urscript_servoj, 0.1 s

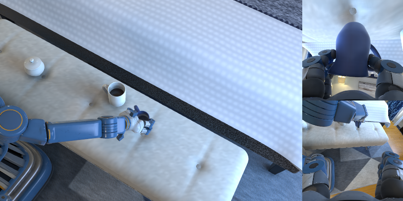R joints -2 30 -8 131 82 36 -75, 410 -34 793, 23 76 -61, 97 -19 12, 115, tips 0 -72 116, 15 70 117, -15 70 117. L joints -6 114 -99 58 65 28 -31, 605 478 557, 25 71 -66, -97 22 -13, 53, tips 0 38 115, 16 -40 117, -15 -35 117. Torso joints 5. Camera 848 -15 1667, -20 46 -87, 86 51 7
servoj([-0.0330, 0.5274, -0.1388, 2.2899, 1.4309, 0.6285, -1.3143]) # right
rq_move(0) # right
set_thumb([0.000, -0.072, 0.116]) # right
set_index([0.015, 0.070, 0.117]) # right
set_middle([-0.015, 0.070, 0.117]) # right
servoj([-0.1031, 1.9952, -1.7293, 1.0198, 1.1377, 0.4861, -0.5479]) # left
rq_move(137) # left
set_thumb([0.000, 0.038, 0.115]) # left
set_index([0.016, -0.040, 0.117]) # left
set_middle([-0.015, -0.035, 0.117]) # left
set_torso([0.005])

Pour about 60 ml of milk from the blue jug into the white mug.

servoj([-0.0320, 0.5279, -0.1386, 2.2906, 1.4327, 0.6289, -1.3175]) # right
servoj([-0.1416, 2.0283, -1.7560, 1.0205, 1.0093, 0.6153, -0.2865]) # left
rq_move(170) # left
set_thumb([0.000, 0.020, 0.109]) # left
set_index([0.015, -0.021, 0.113]) # left
set_middle([-0.015, -0.023, 0.114]) # left
